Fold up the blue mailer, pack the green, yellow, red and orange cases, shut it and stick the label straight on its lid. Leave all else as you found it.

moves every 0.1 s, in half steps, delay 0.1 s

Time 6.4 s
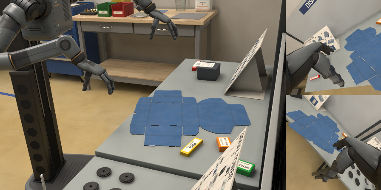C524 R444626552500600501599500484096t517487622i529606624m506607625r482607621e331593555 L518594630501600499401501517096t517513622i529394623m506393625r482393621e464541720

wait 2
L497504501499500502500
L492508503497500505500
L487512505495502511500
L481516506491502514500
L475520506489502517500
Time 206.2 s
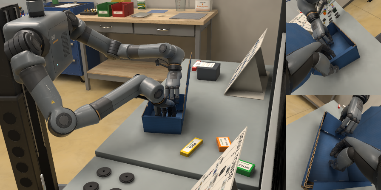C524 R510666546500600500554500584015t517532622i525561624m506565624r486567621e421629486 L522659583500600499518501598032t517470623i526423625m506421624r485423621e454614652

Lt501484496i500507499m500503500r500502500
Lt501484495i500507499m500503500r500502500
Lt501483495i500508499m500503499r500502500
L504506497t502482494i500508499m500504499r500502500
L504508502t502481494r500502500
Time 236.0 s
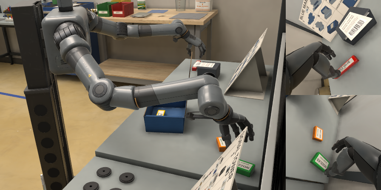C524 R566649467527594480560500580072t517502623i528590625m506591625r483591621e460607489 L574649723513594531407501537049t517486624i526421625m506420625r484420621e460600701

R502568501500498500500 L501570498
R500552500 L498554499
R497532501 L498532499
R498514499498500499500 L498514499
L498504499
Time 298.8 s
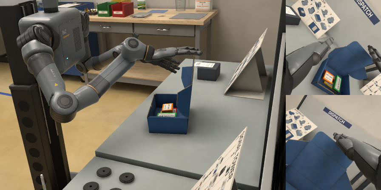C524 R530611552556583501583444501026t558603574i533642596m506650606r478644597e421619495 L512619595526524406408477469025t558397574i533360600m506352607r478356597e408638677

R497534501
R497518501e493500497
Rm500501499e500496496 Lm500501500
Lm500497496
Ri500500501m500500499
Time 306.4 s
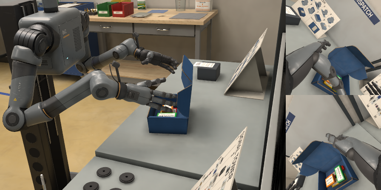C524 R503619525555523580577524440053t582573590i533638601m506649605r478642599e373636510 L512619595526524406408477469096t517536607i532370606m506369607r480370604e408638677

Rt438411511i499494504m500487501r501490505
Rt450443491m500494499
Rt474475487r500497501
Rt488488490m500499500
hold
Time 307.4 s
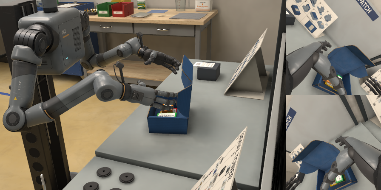C524 R506620524546527585582523448096t517469613i531623613m506625614r480624610e376633504 L516620595516527405405477478096t517530613i531377612m506375613r480376610e415636683

R553508468487460505500t500511505i499487508m500487508r501487508 L565508512515540501500t499489504i499513508m500513508r501512508
R553508468487460505500i499488507m500487507r501487506 L565508513515540501500i499513508m500513507r501513507
R553508468487460505500i499488505m500487504r501487504 L565508513513540500500t500496502i499512506m500513504r501513504
R552510470486460506500t500501500i499488503m500488502r501489502 L566508514515538501500t500498501i499511504m500512502r501512502
R552510470486460506500t500503501i499491501m500489500r501490501 L567508513515538501500t500497502i499510502m500511501r501511500
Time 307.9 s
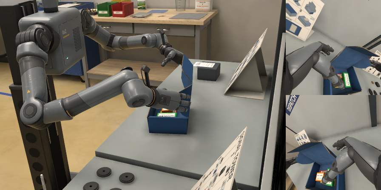C524 R519623516511539592595523479096t517483620i529603624m506604624r482604621e400621488 L533623598480539410403477512096t517517620i529395624m506395624r482396621e444614699

R552510470488460506500t500505502i499490500m500488500r501488500 L564508511515540501500t500496502i499510500m500512500r501512500
R549510473488462506500t500509504i499489500m500488500r501488500 L558508508513538502500t500492503i499510499m500512500r501512500
R542508478487468505500t500510503i499489500m500488500r501489500 L551506505511532501500t500488503i499510500m500512500r501512500
R533506483489476504500t500509502i499489500m500488500r501488500 L539504503509524500500t500490502i499512500m500512500r501512500
R523504489493484501500t500508501i499489500m500488500r501489500 L525502503507518499500t500490501i499512500m500512500r501511500
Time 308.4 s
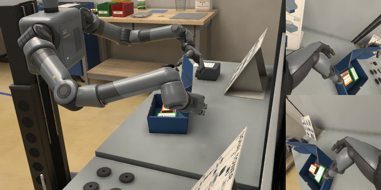C524 R531626509477548585596527511076t517493623i527586625m506586624r484586621e430605490 L548626600451548427413473541077t517507624i527412625m506414625r484415621e467605687

R510500498496492500500t500511500i500495500m500495500r500495500 L510502498505510498500t500489500i499510500m500505500r500505500
R504500511t500511500i500495500m500496500r500496500 L499500488t500490500i500505500m500504500r500504500
R502500532498504499500t499510500 L492500467501496498500t500490500
R506500552497506496500t499510500 L490498448500492496500t500490500i500501500
R506502556498508495500t500511500 L488500443498492495500t500490500
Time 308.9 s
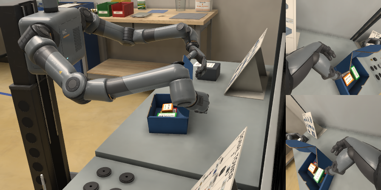C524 R534626513473550582595528514052t517508624i526576625m506577624r485577621e438601493 L549626596448550431414473544051t517491624i526424625m506423625r485424621e472603681

R505500554501508494500t501508499i500495499m500497499 L488500443498492495500t500493499i500506499m500503499
R502500550499510493500t500500499i500500499m500499500 L486502447501490494500t500499500i500500499m500501500
R501500549499512493500t500503500i500499500 L485502448502488492500t500496499i500501500m500501500
R498502546497512492500t500502500i500503500 L482502454500486491500t500499500i500497501m500499501
R493502541498514490500m500501500 L478500458498486490500t501497500m500499500
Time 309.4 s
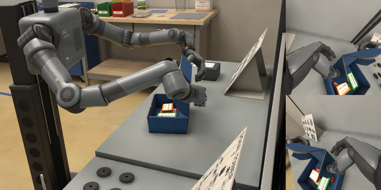C524 R535627526484553583597522505043t516516623i526574624m506575624r485576621e431610494 L546626581458554427409479536042t516484624i526426624m506425624r485424621e471607679

R491502538498516490500t501502500i500501500 L478502463499486488500t501498500i500499500
R490502535498514490500t501502500 L478502467498486490500e486514506
R493500523499508493500 L485500480498490495500
Rt502502500 L496500494499496497500
Lt502499500
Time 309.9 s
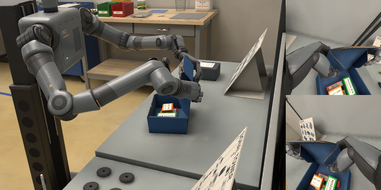C524 R534627534497556583599514494042t516518623i526576624m506576624r485576621e422617494 L542627573471556422405486526042t516483623i526424625m506424624r485424621e467610680

hold
L500500500
R506502501500502500500t501500500i500501500m500496500r500495500 L504502497501498498500i500504500m500504500r500504500
R519510502499508497500t500499500 L514506489500494496500t500500501i500505500m500505500r500505500
R525514503498510495500m500495500r500495500 L519508483498492495500t499500500m500505500r500505500
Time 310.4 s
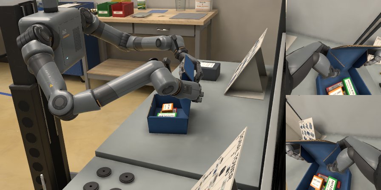C524 R535627535498555583599514493041t517518623i526576624m506574624r485574621e423617494 L543627573472556422404487525040t517483623i526426625m506426624r485426621e467611680

R516510503m500495500r500495500 L512506488i500505500m500505500r500505500
Rm500495500r500495500 Lt500499500i500505500m500505500r500505500
Rm500495500r500495500 Li500505500m500505500r500505500
R500500500m500495500r500495500 Li500501500m500505500r500505500
Rm500495500r500495500 L500502500i500499500m500505500r500505500
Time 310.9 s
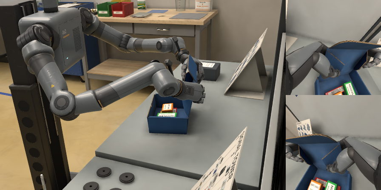C524 R538629535502556583599512489040t517516623i526577624m506567624r486566621e423618495 L545628571475556421403489523035t516485624i525433625m506434625r486434621e468612678

Rt500505500i500499500m500500499r500501500 Lt501495500i500502500m500501500r500505500
Rt501515498i499493499m500499499 Lt501484497i499508498m500502498
Rt502525495i499488498m500496498 Lt502475495i499513497m500504498
Rt502526494i499487498m500494498 Lt502473493i499514495m500507497r500505498
Rt502521494i499489498m500491497 Lt502483495i499513495m500505498r500504499
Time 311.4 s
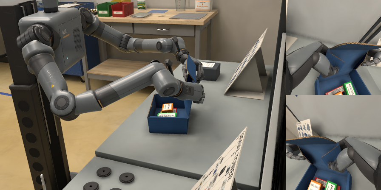C524 R538629535502556583599512489020t517530622i525568623m506564624r486566621e423618495 L545628571475556421403489523016t517470622i525438624m506438623r486439621e468612677

Rt501512496i499491498m500488497r500495500 Lt500491498i499514496m500506499
Rt500505499m500488497r501493500 Lt500498500i499511497
Rt499500501i500497500 Lt499501501i499507499m500503501
Rt500504499i500498500r500496500 Lt500496499i499507498m500502500
Rt501509497i500497499 Lt500494498
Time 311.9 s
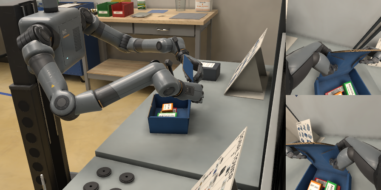C524 R538629535502556583599511489004t517537621i525559622m506558623r486560621e423618495 L545628571475556421403489523005t517466622i524445623m506444623r486442620e468612677

Rt501511496i500496498m500492496 Lt501489497i499508497m500504499
Ri500496499
Rt501513496i500494499m500488496r500496499 Lm500504499
Lt500490497i499509497m500505498
Rt501513496i499493498m500487495r500495498 Lt500489497
Rm500488495 Lt500490497
Rt501506498i500497499m500495498r500499499 Lt500495499i500503499m500502500
Rt500501500i500501500m500501500r500501500 Lt501500500i500499500m500499500
Rt500499500i500502500m500502500r500502501 Lt500501500i500498500m500498500r500499500
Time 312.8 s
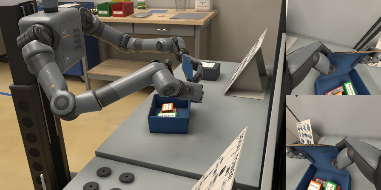C524 R538629535502556583599511489003t517537621i524557622m506557625r486557621e423618495 L545628571475556421403489523005t516467622i524446623m506446624r486442620e468612678

Ri500503500m500502499r500503500 Lt500501500i500498500m500498500r500498500
Rt500498499i500503500m500502499r500503500 Lt500502500i500497500m500497500r500497500
Rt500497500i500504501m500504500r500504500 Lt500503500i500496500m500496500r500495500
Rt500488501i501513502m500513500r499510500 Lt500511500i501486500m500486500r499489501
Rt500479502i502522502m500520500r499516500 Lt501519500i502478500m500484501r499485501
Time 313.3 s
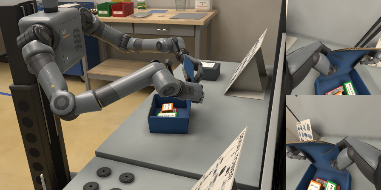C524 R538629535502556583599512489013t517532622i525562623m506562624r486562621e423618495 L545628571475556421403489523015t516471622i525440624m506441623r486438620e468612678

Rt501478501 Lt501520500i502481500m500484501
Rt501482500i501507500m500507500r499508500 Lt501516500i501491501r499491500
Ri500498500 Li500499501
Rm500498500 Li500502501
Rt501500500 Lt500500501
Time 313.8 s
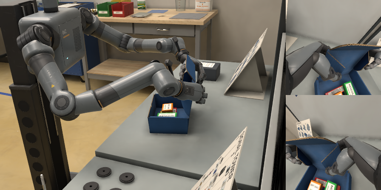C524 R538629535502556583599512489056t517506623i526579625m506579624r485577621e423618495 L545628571475556421403489523057t517495623i526421625m506423624r485422621e468612678

Rt500503501i500499500 Lt500497501
Rt500505501 Lt500495501
Rt500506501 Lt500494500
Rt500506500 Lt500494500
Rt500506500 Lt500494500
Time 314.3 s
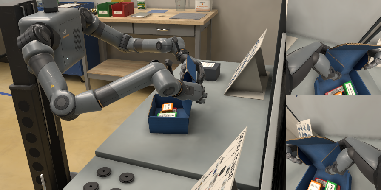C524 R538629535502556583599512489051t517510624i526578625m506578624r485577621e423618495 L545628571475556421403489523052t517491623i526422625m506422624r485422621e468612678

Rt500506500 Lt500494500
Rt500505500 Lt500495500
Rt500504500 Lt500496500
Rt500504500 Lt500496500
R493496492501496503500 L496496509501502503500t500497500
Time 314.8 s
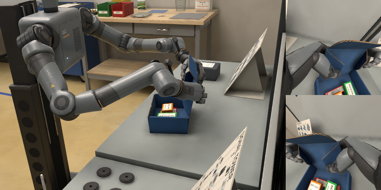C524 R538629535502556583599512489046t517515624i526578625m506578624r485577621e423618495 L545628571475556421403489523048t517487624i526422625m506422624r485422621e468612678

R484492479502492505500 L490492524502508505500
R487492458503488508500t499501500 L501494545501512507500
R497494438503484512500 L515496561501516512500
R500496422503482512500t500498500 L525496577500518513500t500501500
R497498410503480512500 L528496589500520513500
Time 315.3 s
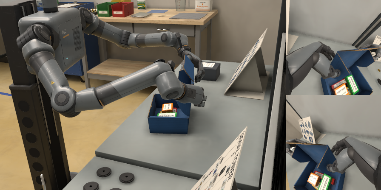C524 R535627524489554584598519500044t516517624i526578625m506578624r485578621e426613493 L545627582464554424407482532045t517484624i526422625m506422624r485422621e468608682

R492498407504482511500 L524496592501518512500t499500500
R489496408503488508500 L521494590500514509500t500499500
R491498436501492507500 L512496563501508507500
R497498474 L505498527501504503500
R499500497
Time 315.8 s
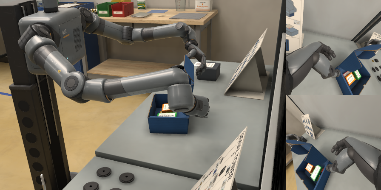C524 R532626503475550583595527513046t517516624i526578625m506578624r485578621e438599492 L550626603450551430413474543045t517484624i526422625m506422624r485422621e470602684

hold
hold
hold
R505480513491500500500t500496500i500504500m500504500r500504500 L502504496499506493500t500496500i500504500m500504500r500504500
R511456528481498502500t500490500i501509500m500509500r499510500 L503510495497512483500t500491500i499510500m500509500r501509500
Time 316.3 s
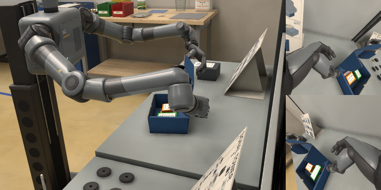C524 R532626503475551582595527512046t517516624i526578625m506578624r485578621e438599492 L550626603450551430414475544045t517484624i526422625m506422624r485422621e470602684

R516430541473496505500t500486500i501514500m500514500r499515500 L502514492497518474500t500488500i499513500m500512500r501512500
R521414553467496508500t500483500i502517500m500517500r499516500 L503516493498522468500t500489500i499508500m500511500r501511500
R525408559463496507500t500483499i502517500m500518500r498517500e535442506 L504516491495526464500t500497500i499506500m500505500r500505500
R523410558463496507500t500486498i501513499m500514500r499511500 L504518491494526466500t500497500m500503500r500504500
R523410558463496507500r499508499 L505518489494526466500t500499499i500503499
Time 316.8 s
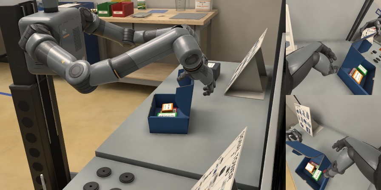C524 R538606515469570564593535506092t517493624i529601625m506601625r483601622e442590492 L551630601452562438421500561020t517472624i525436625m506436625r486435621e472605679

R526416561463494507500 L505518489495526464500t501490497i499507498m500504499
R530442575465494508500r500503500 L505518489495526464500t500499500i500501500m500501500
R534476585465496508500 L504518491497524465500t501494499i500503499m500502499
R535518588463496507500 L503518490497524465500t499503502i500497501m500499501
R535546584463494507500 L503518490495526464500t500502501
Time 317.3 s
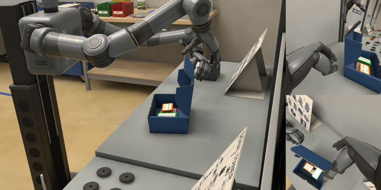C524 R545592534461585536590543497096t517488622i529604624m506606625r482607621e457573505 L553636598461574446442526577010t517466622i525441624m506439624r486437621e474606672

R530556575466496506500 L503520490495526464500
R527552564471496506500 L505518489495526464500t500501500
R520542550478496505500 L503516488495526464500
R513530537484498501500 L501518489497526465500
R499520520491500500500 L502518492497524465500
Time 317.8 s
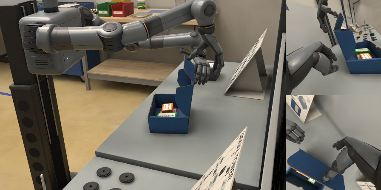C524 R552605551454588510588547488096t517488622i529604624m506606625r482607621e465567530 L554641595475583449475545586015t517469624i525438625m506437625r486437621e477606664

R485514508496500498500 L503516490496524467500
R468510502499500493500 L503514490498520472500
R454508502499500488500e474552407 L502510492497516479500
R446508505500500487500 L500508496498514481500
R438516510500500487500 L500508496499512484500
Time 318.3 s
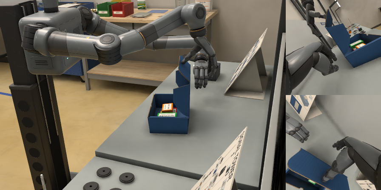C524 R546609553460592507591540486096t517488622i529604624m506606625r482607621e462576520 L555645593487586450505551586015t517469624i525438625m506437625r486437621e480603657

R435526511499500488500 L498512490500510487500
R440536509498500490500 L491536458
R450542507499500493500 L485556426499500497500
R462548506500498496500t501500500 L480556417
R471552504499500497500 L479548428
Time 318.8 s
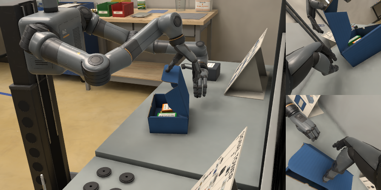C524 R530617555471595506594530486096t516486622i529604624m506606625r482607621e452589504 L552654582492586450514551585015t517469624i525438625m506437625r486437621e481603649

R476554504500500500500t501502501 L478536445
R480556504501500503500t501504502 L480522464
R488558503500500504500t501506502 L489510481500500500500
R493558501t501508503 L498504495
R488546501499500488500t501509503
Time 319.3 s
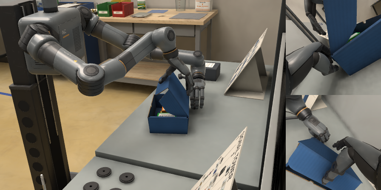C524 R525631556469595505594531486096t517482620i529604624m506606625r482607621e447597501 L548661571492586450514551585015t517469624i525438625m506437625r486437621e479606642

R483534503497500474500t501510504e463524471
R479530501495500469500t501511504e459522469
R481530502495500469500t501511504 Li500499500
R486534502495500469500t501512504
R490532502496500471500
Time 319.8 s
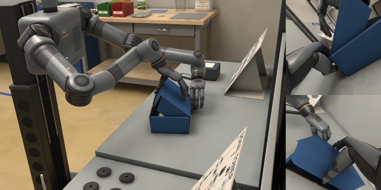C524 R520639557493600502599507485096t516485621i529604624m506606625r482607621e438603495 L548661571492586450514551585015t517469624i525438625m506437625r486437621e479605641

R496520500497502483500t502511504
R503510499
Li500498500
hold
Rt503509503
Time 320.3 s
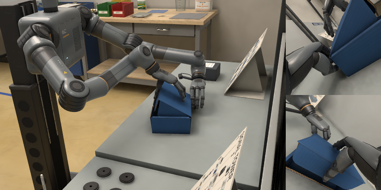C524 R518642558503600501599497485096t516488622i529604624m506606625r482607621e432607493 L548661571492586450513551585015t517469624i525438625m506437625r486437621e479605641

hold
R507512499497500492500
R504532495494500466500t503508503 Li500498500
R498544499492498452500
R495532511495498469500
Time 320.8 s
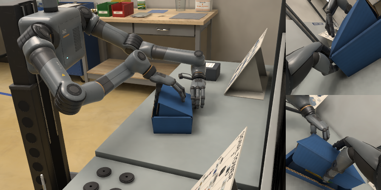C524 R518645557519598498597481486096t516487622i529604624m506606625r482607621e429609492 L548661572492586450513551585015t517469624i525438624m506437625r486437621e480605641

R498512517498500495500t504510503 Li500497501
R502502514501500512500 Li500496501
R503498508502502519500e524488505
R502494501503502521500t504506502 L496502498
R501492498502500523500t502504501
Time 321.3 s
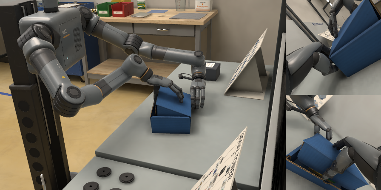C524 R517647560517599499598483487096t519491623i529605624m506607625r482607621e427612492 L548661571491586450513551585016t517469624i525436625m506437625r486437621e479606641

R500492500502500528500
R500494500502500532500t501503501
R500496500504500533500t500502501
R498500499503500530500t499502500m500496501 Li500499500
R496508500503500526500t498500500m500495502 Li500501500
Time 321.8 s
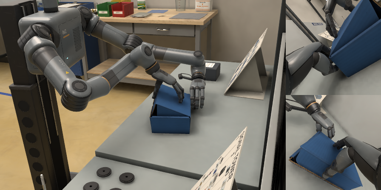C524 R516643560493600502599507487096t520492624i529607623m506610623r482607621e434608495 L548661571491586450514551585016t517469624i525435625m506437625r486437621e479606642

R494514499502500519500t498497499i500498501m500493502
R494516499t498496499i500498501m500492502
R494516499499500502500t499496499i500501500m500491502 Li500501500
R492520498500500500500m500490502 Li500501500
R496518500501500498500m500490502 Li500501500
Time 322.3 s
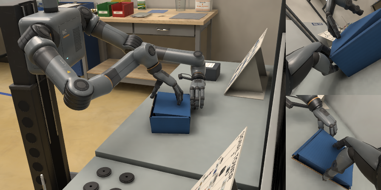C524 R514645561486599503598514487096t517489622i529605624m506608624r482607621e436607496 L548661571492586450514551585015t517469623i525436625m506437625r486437621e479606642

R498514499
R498512499500500500500
R500508500
Rm500497500
Li500501499
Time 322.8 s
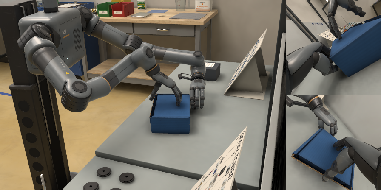C524 R514647560489599503599511487096t517488622i529606624m506604625r482607621e434608495 L548661571492586450514551585015t517469623i525437625m506437625r486437621e479606642

Rm500498500
hold
Rm500499501
R500504500t500502501i500498501m500494501r500497500 L503498504t500504500i500495501m500496500r500496500e505492504
R500498500t500508501i499492501m500490500r501491500 L509492518t500510500i501488501m500490500r499490500
R501486498t500510501i499490501m500488500r501489500 L516482536r499491500
R502466501t500513501i499489500m500489500r501489500 L515470556i501494500
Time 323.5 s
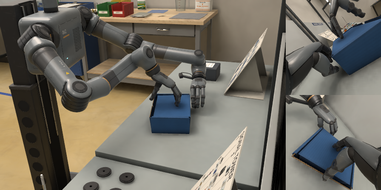C524 R513646560488599503598512487090t517491623i528600626m506597625r483600621e434608495 L549660574492586450514551585028t517475624i526430625m506431625r485431621e480605643

R502456501t500497499i499493499m500488500r501489500e514480498 L513458573i500499500
R501466498t500486495i499492499m500488500r501489500 L510448585i500501500
R503474493499498502500t500489498i499489500m500488500r501489500 L507448592498496499500
R506480483499488502500t500501501i499489500m500488500r501489500 L503470604492482498500
R508482475500476500500t500508502i499489500m500493500r501488500 L500494611484470497500e442542601
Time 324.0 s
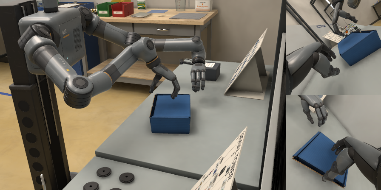C524 R514638559487599502598513489077t517487622i527584625m506579625r484583621e436605494 L553648595494586449512551585035t517479623i526428625m506427625r485428621e478607659

R509486471502464501500t500509502i499488500m500494500r501489500 L498502615481466498500
R511492468501456503500t500509501i499495500m500496500r501494499 L498500615481464498500
R513496464502454501500t499512500i500495500r500497499 L500502615480464495500
R512496466504454502500r500499500 L501502616480464495500
R512498466503454504500t500509500 L502500614481464498500
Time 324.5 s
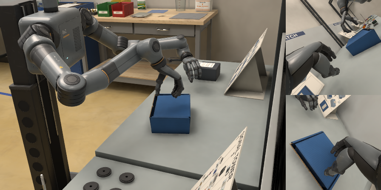C524 R517635551486599498596514526051t517504624i526572625m506570625r485571621e432599488 L553647627516576437487565575035t517479623i526428625m506427625r485428621e460617682

R511498468502454501500t500510500 L502500614481464498500e444514537
R511498468502454501500t500512500 L501504614482464496500e449512533
R511498468502452501500t500512500 L500504611482464496500
R512498466501452503500t500506499i500496499m500499499 L500502611482464496500
R512498466501454503500i500500499m500501500 L500502609482464496500
